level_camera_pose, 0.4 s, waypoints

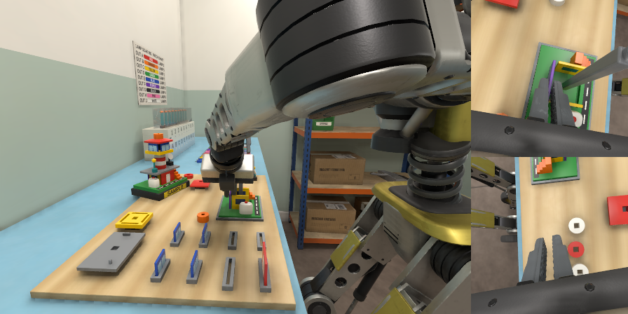R 34 148 775, 4 87 -50, -100 0 -9, 10. L -13 212 547, 3 79 61, 100 0 -5, 6. Base. Camera 274, 0 22 98, 100 0 0
R508537444504587450400500491010 L497553387503579561600500495006 B500500500

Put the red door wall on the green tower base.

L499545374503579561600500495010
